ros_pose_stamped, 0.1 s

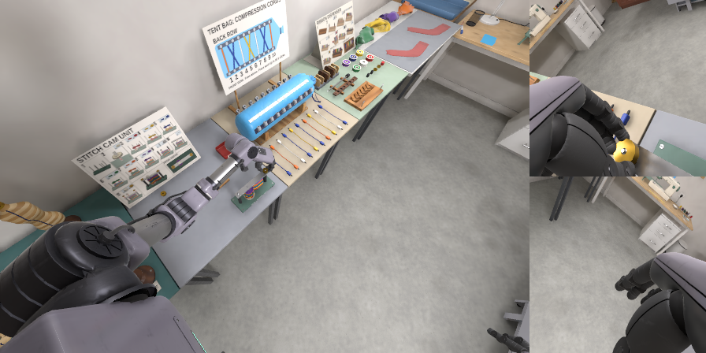R 455 -424 329, 0 0 -100, 100 0 0, 96, tips 15 -12 123, 26 105 124, 5 106 125, -16 106 122, -40 102 103. L 529 367 128, 0 1 -100, -83 55 0, 17, tips 14 -30 124, 22 -64 126, 5 -59 124, -12 -43 56, -28 -40 51. Base. Head 45 62. Camera 205 46 916, 33 33 -88, 71 -71 0
right_pose: {position: {x: 0.4551, y: -0.4243, z: 0.3285}, orientation: {x: -0.707, y: -0.707, z: 0.000, w: 0.000}}
right_gripper: {position: 0.0960}
right_thumb: {thumb_x: 0.0150, thumb_y: -0.0120, thumb_z: 0.1231}
right_index: {index_x: 0.0259, index_y: 0.1054, index_z: 0.1244}
right_middle: {middle_x: 0.0050, middle_y: 0.1062, middle_z: 0.1253}
right_ring: {ring_x: -0.0161, ring_y: 0.1062, ring_z: 0.1217}
right_little: {little_x: -0.0397, little_y: 0.1020, little_z: 0.1032}
left_pose: {position: {x: 0.5291, y: 0.3674, z: 0.1280}, orientation: {x: -0.473, y: 0.881, z: 0.004, w: 0.002}}
left_gripper: {position: 0.0168}
left_thumb: {thumb_x: 0.0141, thumb_y: -0.0297, thumb_z: 0.1242}
left_index: {index_x: 0.0219, index_y: -0.0639, index_z: 0.1262}
left_middle: {middle_x: 0.0050, middle_y: -0.0591, middle_z: 0.1242}
left_ring: {ring_x: -0.0118, ring_y: -0.0430, ring_z: 0.0556}
left_little: {little_x: -0.0277, little_y: -0.0401, little_z: 0.0506}
base: {forward: 0.0000, left: 0.0000, turn_left: 0.000}
head: {pan: 0.786, tilt: 1.083}

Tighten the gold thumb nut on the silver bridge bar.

right_pose: {position: {x: 0.4551, y: -0.4248, z: 0.3288}, orientation: {x: -0.707, y: -0.707, z: 0.000, w: 0.000}}
left_pose: {position: {x: 0.5283, y: 0.3649, z: 0.1277}, orientation: {x: -0.341, y: 0.940, z: 0.002, w: -0.002}}
left_gripper: {position: 0.0028}
left_thumb: {thumb_x: 0.0135, thumb_y: -0.0472, thumb_z: 0.1186}
left_index: {index_x: 0.0209, index_y: -0.0507, index_z: 0.1220}
left_middle: {middle_x: 0.0050, middle_y: -0.0555, middle_z: 0.1226}
left_ring: {ring_x: -0.0116, ring_y: -0.0421, ring_z: 0.0562}
left_little: {little_x: -0.0274, little_y: -0.0396, little_z: 0.0511}
base: {forward: 0.0001, left: 0.0000, turn_left: 0.000}
head: {pan: 0.788, tilt: 1.080}
